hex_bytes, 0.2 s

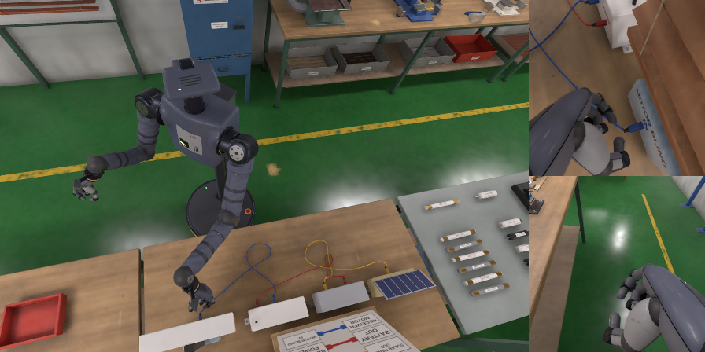R -692 1136 473, 6 90 -44, -98 14 15, 11, tips 17 29 106, 18 66 108, 6 44 74, -10 40 66, -22 39 60. L -169 1235 43, -27 77 -58, -86 -47 -22, 11, tips 17 -29 107, 17 -65 107, 6 -44 74, -10 -40 65, -21 -39 59. Base. Camera 1310, 7 87 49, 100 -8 0

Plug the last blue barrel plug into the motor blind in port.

800800800800800800E2380080080080080080080080080080080080080080080073889665877A7768EBE328008008008008008008008008008007F4807800800800800800800
